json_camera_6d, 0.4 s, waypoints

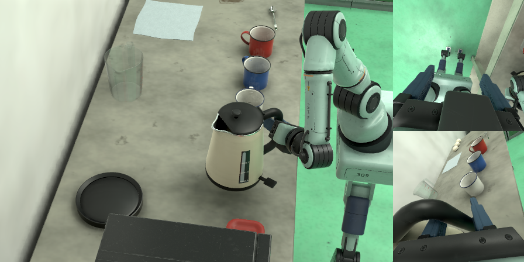R 207 -25 1778, -38 -37 85, 85 22 47, 47. L 542 45 1439, -2 71 71, -99 -11 8, 94. Camera 1407, 2 -71 -71
{"right": {"position": [0.207, -0.025, 1.778], "rotation": [0.362, -0.903, -0.231, 0.853, 0.222, 0.472], "gripper": 0.047}, "left": {"position": [0.542, 0.045, 1.439], "rotation": [-0.140, 0.698, -0.703, -0.990, -0.114, 0.084], "gripper": 0.094}}

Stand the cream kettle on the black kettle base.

{"right": {"position": [0.047, -0.012, 1.750], "rotation": [0.371, -0.909, -0.190, 0.819, 0.223, 0.529], "gripper": 0.039}, "left": {"position": [0.543, 0.045, 1.439], "rotation": [-0.140, 0.697, -0.703, -0.990, -0.114, 0.084], "gripper": 0.094}}
